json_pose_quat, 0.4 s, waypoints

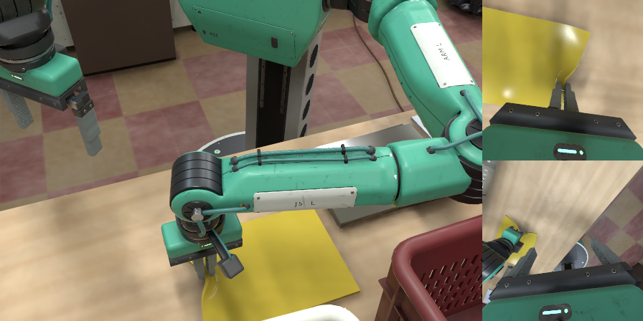R 620 -51 271, 0 0 -100, 0 -100 0, 110. L 602 153 32, 1 0 -100, 70 -71 1, 6. Camera 922 370 697, -62 -30 -73, -44 90 0
{"right": {"position": [0.620, -0.051, 0.271], "rotation": [0.001, 1.000, 0.000, -0.001], "gripper": 0.110}, "left": {"position": [0.602, 0.153, 0.032], "rotation": [0.003, 0.925, 0.379, 0.002], "gripper": 0.006}}

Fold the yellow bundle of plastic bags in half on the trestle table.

{"right": {"rotation": [0.001, 1.000, 0.000, 0.000]}, "left": {"position": [0.577, 0.179, 0.088], "rotation": [0.053, 0.924, 0.379, 0.024], "gripper": 0.005}}
